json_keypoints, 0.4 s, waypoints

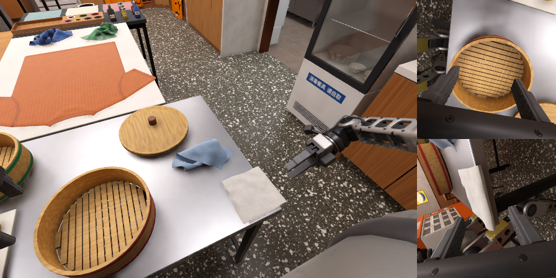R 311 -390 816, -2 88 -47, 1 -47 -88, 65. L 357 211 1002, 0 0 -100, 100 2 0, 80. Base. Head -24 48. Camera 112 -32 1321, 61 -27 -74, -41 -91 0
{"right": {"points": [313.9, -496.2, 872.2, 310.7, -370.2, 853.6, 311.4, -410.4, 778.1]}, "left": {"points": [357.6, 211.5, 1122.4, 407.2, 212.4, 1002.3, 307.6, 210.2, 1002.5]}, "base": [0.0, 0.0, 0.000], "head": [-0.419, 0.839]}

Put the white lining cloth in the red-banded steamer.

{"right": {"points": [316.0, -482.4, 855.6, 312.8, -356.9, 840.7, 313.5, -390.5, 768.8]}, "base": [-0.3, 0.0, 0.000]}
